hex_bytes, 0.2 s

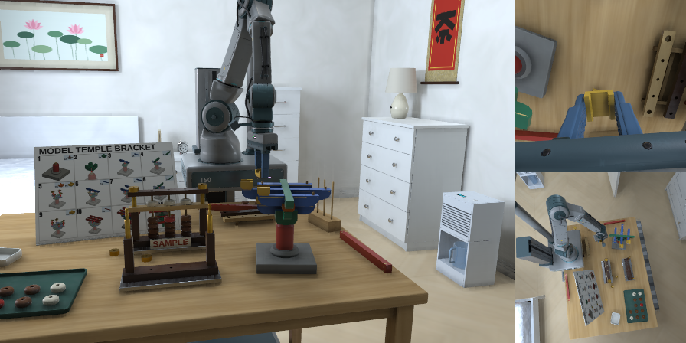R 17 255 1238, 1 100 0, -43 0 90, 31. Base. Camera 1217, 0 20 98, 100 -1 0

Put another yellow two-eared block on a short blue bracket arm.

8607106517FA7F29BAC47800800800
